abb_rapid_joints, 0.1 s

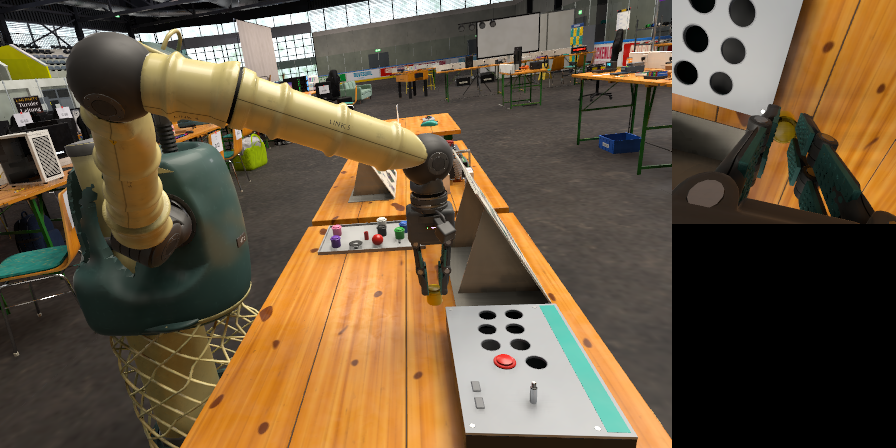R joints 148 36 21 100 -47 -64 -66, 738 -352 123, 0 0 -100, -100 -3 0, 20. Torso joints 455. Base. Camera 727 -1064 515, -21 92 -34, 98 17 -13
MoveAbsJ [147.5,36.2,20.7,100.3,-46.9,-63.8,-66.1], vmax, fine, tool0;
g_MoveTo 20.4;
Set_torso [454.9];
Set_base [0.0,0.0,0.0];

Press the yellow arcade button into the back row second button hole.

MoveAbsJ [144.8,37.2,20.7,93.8,-47.1,-66.0,-70.3], vmax, fine, tool0;
g_MoveTo 0.3;
